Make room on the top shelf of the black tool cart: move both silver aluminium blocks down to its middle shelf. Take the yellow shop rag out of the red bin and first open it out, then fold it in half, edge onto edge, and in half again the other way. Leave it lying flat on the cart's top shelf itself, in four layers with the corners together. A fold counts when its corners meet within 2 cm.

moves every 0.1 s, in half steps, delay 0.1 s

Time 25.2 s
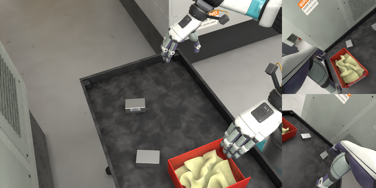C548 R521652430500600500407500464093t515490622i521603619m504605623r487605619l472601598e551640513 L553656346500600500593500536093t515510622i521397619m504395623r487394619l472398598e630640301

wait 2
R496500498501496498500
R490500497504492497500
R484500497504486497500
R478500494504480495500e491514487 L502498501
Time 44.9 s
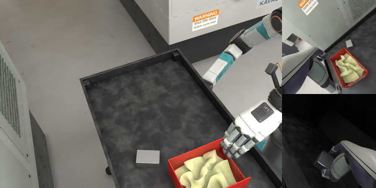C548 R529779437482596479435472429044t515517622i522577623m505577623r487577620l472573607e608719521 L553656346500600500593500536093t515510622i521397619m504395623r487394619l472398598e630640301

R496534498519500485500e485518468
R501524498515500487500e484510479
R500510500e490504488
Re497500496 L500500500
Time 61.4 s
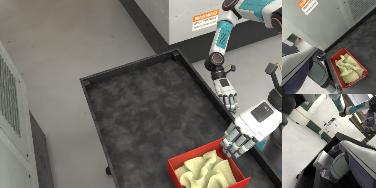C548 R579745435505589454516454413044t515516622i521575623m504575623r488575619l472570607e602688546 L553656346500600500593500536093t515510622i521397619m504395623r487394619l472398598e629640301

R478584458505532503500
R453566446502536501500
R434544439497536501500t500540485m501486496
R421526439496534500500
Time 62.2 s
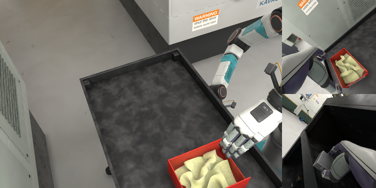C548 R553768410484588456471453417044t514516622i521575623m505575623r488576619l472570607e610723516 L553656346500600500593500536093t515510622i521397619m504395623r487394619l472398598e630640301

R443534461515520492500e520554401
R462546477526512488500
R480548490529508485500
R493542496529504485500t503540485r500495499
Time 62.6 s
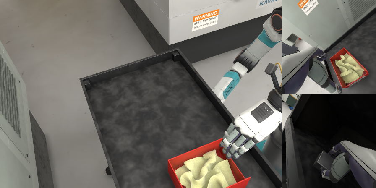C548 R542777403486594470457467416044t514516622i521575623m505575623r488576619l472571607e611732498 L552656346500600500593500536093t515510622i521397619m504395623r487394619l472398598e629640301

R499534497524500487500
R499528497518500491500
R501516498511500496500
hold
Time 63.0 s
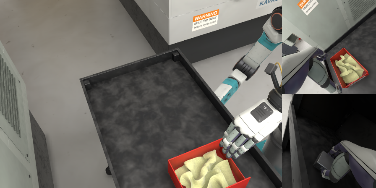C548 R542785403494599486454485412044t514516622i521575623m505575623r488576619l472571607e608733491 L552656346500600500593500536093t515510622i521397619m504395623r487394619l472398598e629640301

hold
hold
hold
R500498500
R500502500
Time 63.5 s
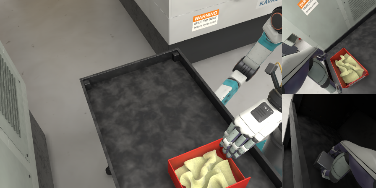C548 R542785403494599487455486412044t514516622i521575623m505575623r488576619l472571607e608733491 L553656346500600500593500536093t515510622i521397619m504395623r487394619l472398598e629640301

R500506500
R500508500t504540485
R500508500
R502510501
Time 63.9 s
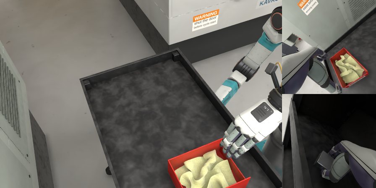C548 R542787403494599487455486412044t514516622i521575623m505575623r488576619l472570607e608733491 L553656346500600500593500536093t515510622i521397619m504395623r487394619l472398598e629640301

R500496500
R502496501
hold
hold
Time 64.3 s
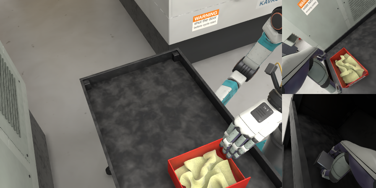C548 R542787403494599487455486412044t515516622i521575623m505575623r488576619l472570607e608733491 L553656346500600500593500536093t515510622i521397619m504395623r487394619l472398598e629640301

hold
hold
R502500501t502531491i500484497m500489497r500497500
Rt501511498i500495499m500496499r500499500
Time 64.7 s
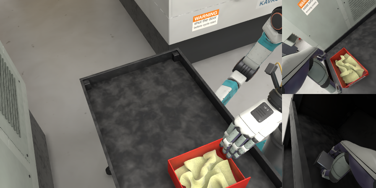C548 R542787403494599487455486412045t515516622i521575623m505575623r488576619l472570607e608733491 L552656346500600500593500536093t515510622i521397619m504395623r487394619l472398598e629640301

Rt500499500i500501500m500501500r500501500
R500500500l500501500
Rt500499500m500501500r500501500l500502500
Ri499500500r500501500
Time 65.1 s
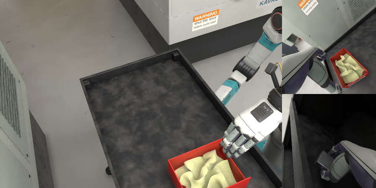C548 R542787403494599487455486412049t515513622i521577623m504577623r487578619l472572607e608733491 L553656346500600500593500536093t515510622i521397619m504395623r487394619l472398598e629640301

Rt500498500i500502500m500503500r500503500l500504500
Rt500494499i500507500m500506500r500506500l501506500
Rt500493499i501510500m500508500r500509500l500513498
Rt500494500i500510500m500509500r500511500l500512497
Rt500498500m500506500r500507500l500509498
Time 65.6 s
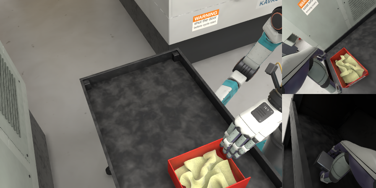C548 R542787403494599487455486412063t515507622i521585623m504584623r487585619l472582606e608733491 L553656346500600500593500536093t515510622i521397619m504395623r487394619l472398598e630640301

Ri500501500r500502500l500505498
Rt500501500r500499500
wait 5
R501498503
hold
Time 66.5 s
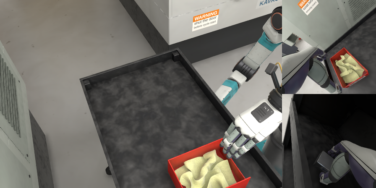C548 R542787403494599487455486412067t515507622i521588623m504588623r487589619l472589604e608733491 L553656346500600500593500536093t515510622i521397619m504395623r487394619l472398598e629640301

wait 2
Lm500501500
Li498500500m500512501r500507502l500501501
Li496500500m500542493r500531502l501516506
Li495500500m501555481r502561484l505545503
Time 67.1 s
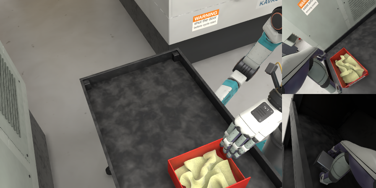C548 R542787403494599487455486412067t515507622i521588623m504588623r487589619l472589604e608733491 L553656346500600500593500536093t515510622i520397619m504403624r488399621l472399599e629640301

Lm502550469r503563461l508560484
Lr500541458l508548470
Lr500514474l505525473
Lm501505492r502502492l503508483
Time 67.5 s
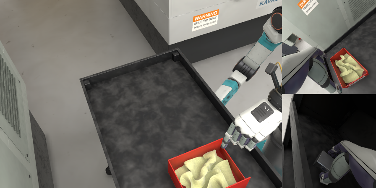C548 R542787403494599487455486412067t515507622i521588623m504588623r487589619l472589604e608733491 L553656346500600500593500536067t515510622i516397619m506460595r490467584l479463583e629640301

Lm500503493r501501498l503503492
R499488502495500502500 Lm500502495r501501498l502502495
R501470503485500508500 Ll502501498
R504450506475500515500
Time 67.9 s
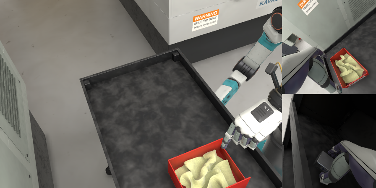C548 R542785403492598484455482413067t515507622i521588623m504589623r487589619l472589604e609733494 L553656346500600500593500536065t515510622i516397619m506463587r491469579l481468572e629640301

R507436508467498517500 Lr500500499
R522434519467492517500
R547444536475482515500
R568458551484474510500
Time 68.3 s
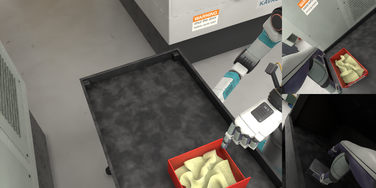C548 R545771406482591462463458417067t515507622i521588623m504589623r487589619l472589604e611726511 L553656346500600500593500536065t515510622i516397619m506464587r491469578l482468571e629640301

R582472560496470505500
R586482562504470502500e471416595
R588484561506468501500e469412583
R585476564504466500500e461406575
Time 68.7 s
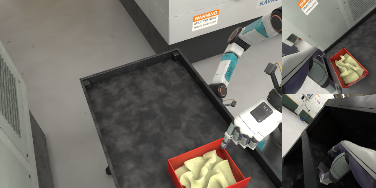C548 R563765418487589457483455412067t515507622i521588623m504589623r487589619l472589604e605708532 L553656346500600500593500536065t515510622i516397619m506464587r491469578l482468571e630640301

R576462564503464499500e468406565
R556442559501464498500
R535420551499464497500
R515406538495466496500
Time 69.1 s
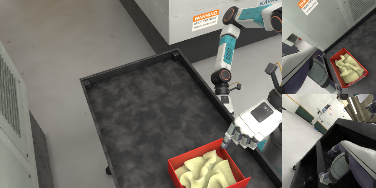C548 R578755432498590456506456410067t515507622i521588623m504589623r487589619l472589604e600688545 L553656346500600500593500536065t515510622i516397619m506464587r491469578l482468571e629640301

R494400526494472495500
R483396521492474494500
R480396519492474494500
R476396517492476494500e473448505
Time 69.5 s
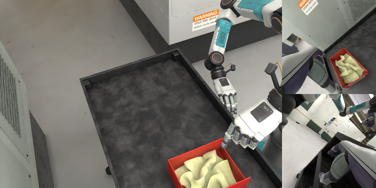C548 R577733438511588453523452416067t515507622i521588623m504589623r487589619l472589604e595675548 L553656346500600500593500536065t515510622i516397619m506464587r491469578l482468571e629640301

R474394516492476494500e473456500
R474394516492476494500e479470498
R476396517493478492500
R470396516496484489500 Lt500496500i499503501
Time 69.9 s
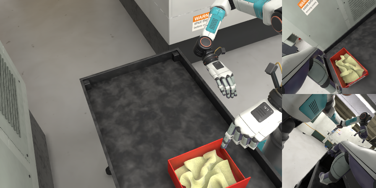C548 R572710441523584451536446424067t515507622i521588623m504589623r487589619l472589604e590667548 L553656346500600500593500536065t515510622i516397619m506464587r491469578l482468571e629640301

R462398515499492484500 Lt500493500i499506502
R455412509507508477500t500504500i500497500m500497499r500496500l500497501 Lt500490500i500509502
R450434502517524470500t500507500i500494500m500493499r500493500l500494502 Lt500490500i500510503
R449456495521536466500t500510500i500491500m500490500r500490500l500491502 Lt500489500i500509502
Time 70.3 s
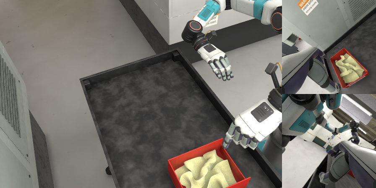C548 R563689443534581453527444422063t515509622i521586623m504587623r487587619l472587605e586666546 L553656346500600500593500536053t515501622i515404621m506464587r491469578l482468571e629640301

R453478492525542468500t500509500i500490500m500489500r500489500l500490502 Lt500489500i500506501
R457490492524542469500t500507500i500489500m500489500r500490500l500491502 Lt500490500i500507501
R458494491523544471500t500505500i500496500m500495500r500495500 Lt500492500i500508501
R454496489521544470500t500505500i500496500m500496500r500497500 Lt500494500i500510501
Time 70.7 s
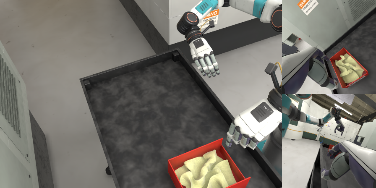C548 R553685442541580456488457410040t515519622i521574623m504574623r487574619l472576607e585662547 L553656347500600500593500536035t515489622i515414623m506464587r491469578l482468571e629640301

R451492487518544469500t500498500i500496500m500499500 Lt500496500
R446486487514546467500t501511497i500489499m500494499 L498508504500502500500t500497500i500502500
R444480486510546465500t500501500i500499500m499500500 L489524513500506500500t500502500
R440472486505546467500t500502500i500503500m500501500 L482538518500510500500t500501500
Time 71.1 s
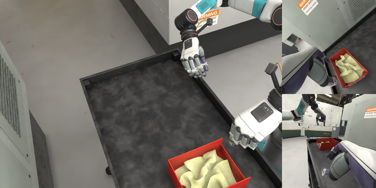C548 R542682439545576452450477417028t516525621i521567623m504570622r487573619l472574608e582664544 L552657347500600500594500535026t515484622i516421623m506464587r491469578l482468571e629642301

R435464488498548468500 L480544519500514500500t500499500
R432456489489548468500m500501500 L481544522500514500500t500497499i500499500
R430448488482546469500 L481544522499512502500t501485497i501512500m500501497r500500497l501500498
R428444487476542472500 L481546522499512502500t500499500i499498500m501500500r500500499l500499500
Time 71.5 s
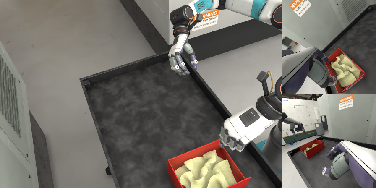C548 R527674436542562434420491441033t515524622i521572623m504572623r487572619l472574608e578666542 L547667351500600500597500526026t515483622i516421623m506464587r491469578l482468571e626647302

R431440486469540476500 L479546521502514501500i499497500
R439442488469538481500 L479546521502514501500t500502501i499500500m500500501r500500501
R448450488472532484500 L481546520500512500500t500501501i500503500
R456458490477526489500 L482540518500510500500t500502500i500501500l501500500e491514505
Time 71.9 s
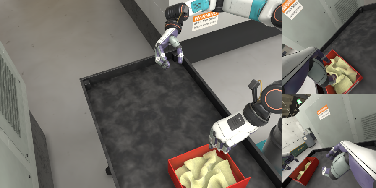C548 R512660432529539412405497468033t515524622i521572623m504572623r487572619l472574608e575667539 L543677356500600500599500516022t515480622i515423623m507464587r491469578l481467571e623653303

R466468492482520491500 L484534514500510500500i500498500
R479478497487514494500 L490522511
R492490498 L497510505
L500502500500502500500
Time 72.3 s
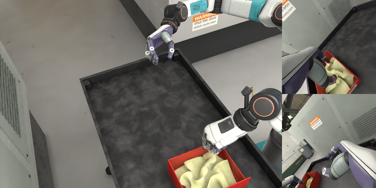C548 R505654430519526405402500480033t515524622i521572623m504572623r487572619l472574608e573668537 L540684359500600500599500511024t515483622i515423623m506464587r492469578l482468570e622654304

hold
hold
L502498501
hold
R501500498 L502496501
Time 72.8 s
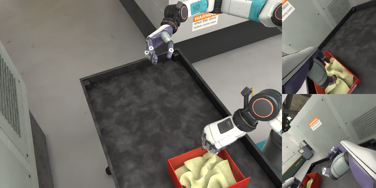C548 R505654430519526405402500481033t515524622i521572623m504572623r487572619l472574608e573668538 L540684359500600500600500510024t515483622i515423623m506464587r492469578l482468570e622654304

hold
hold
hold
hold
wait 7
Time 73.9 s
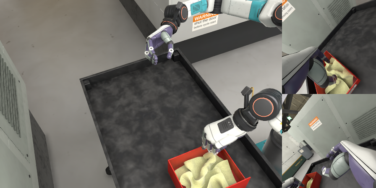C548 R505654430519526405402500481033t515524622i521572623m504572623r487572619l472574608e573668537 L540684359500600500600500510024t515483622i515423623m506464587r492469578l482468570e622654304

hold
hold
hold
hold
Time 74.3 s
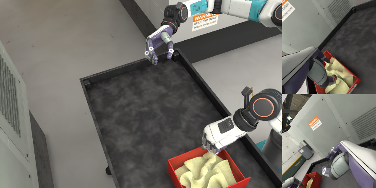C548 R505654430519526405402500480033t515524622i521572623m504572623r487572619l472574608e573668537 L540684359500600500600500510024t515483622i515423623m506464587r492469578l482468570e622654304

L499500502
hold
hold
L500512500
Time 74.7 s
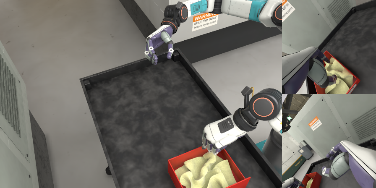C548 R505654430519526405402500481033t515524622i521572623m504572623r487572619l472574608e573668537 L540684359500600500600500510024t515483622i515423623m506464587r492469578l482468570e622654304

L500530500
L501540498501500503500
L503544499
L503544499
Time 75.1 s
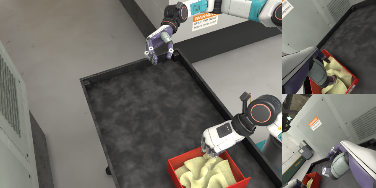C548 R505654430519526405402500481033t515524622i521572623m504572623r487572619l472574608e573668537 L540692359499600500600501510024t515483622i515423623m506464587r492469578l482468570e623659303

L500540500
L500536500
L500534500
L500534500
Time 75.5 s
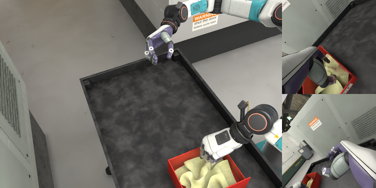C548 R505654430519526405402500481033t515524622i521572623m504572623r487572619l472574608e573668537 L540701359499600500600501510024t515483622i515423623m506464587r492469578l482468570e624663303

L500534500e503510499
Re499494502 L500532500
L502530501
R502498501500500500500 L502520501
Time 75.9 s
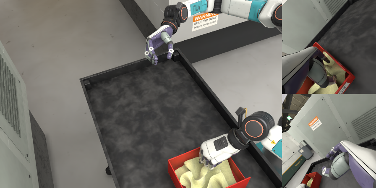C548 R505654430519526405402500481033t515524622i521572623m504572623r487572619l472574608e573667538 L540708359499600500600501510024t515483622i515423623m506464587r491469578l482468570e625666303

hold
hold
R500498500 Lt500499500i500493500
Lt500495500i500496500
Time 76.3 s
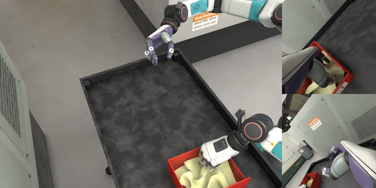C548 R505654430519526405402500480033t515524622i521572623m504572623r487572619l472574608e573667538 L540709359499600500600501510025t515483622i515421623m506464587r492469578l482468570e625666303

Li500499500
Lt500496500
L502498501t500496500
R500500500
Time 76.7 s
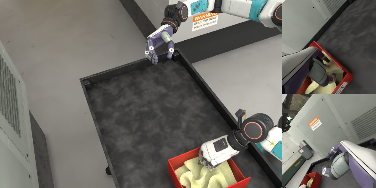C548 R505654430519526405402500481033t515524622i521572623m504572623r487572619l472574608e573667538 L540709359499600500600501510020t515477622i515420623m506464587r491469578l482468570e625666304

R498500499 Li500498500
R500498500 Lt500497500i500495500
Lt500497500
Lt500497500
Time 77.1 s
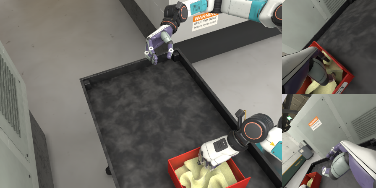C548 R504654430519526405402500480033t515524622i521572623m504572623r487572619l472574608e573667537 L540709359499600500600501510019t515474622i515416623m506464587r492469578l482468570e625666303

Lt500497500
Lt500497500
Lt500497500
Lt500497500
hold
Lt499497500
Lt499497500
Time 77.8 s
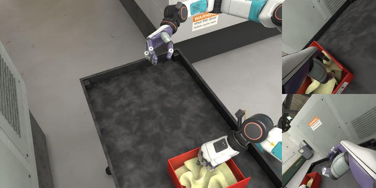C548 R504654430519526405402500480033t515524622i521572623m504572623r487572619l472574608e573667537 L540709359499600500600501510014t516469622i515415623m506464587r492469578l482468570e625666303

hold
Lt500497500
Lt500497500
Lt500497500
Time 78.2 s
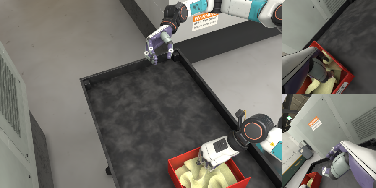C548 R504654430519526405402500480033t515524622i521572623m504572623r487572619l472574608e573667537 L540709359499600500600501510011t515465622i515415623m506464587r491469578l482468570e625666303

hold
Lt500498500
Lt500498500
hold
Lt500497500
hold
Lt500497500
Lt500497500
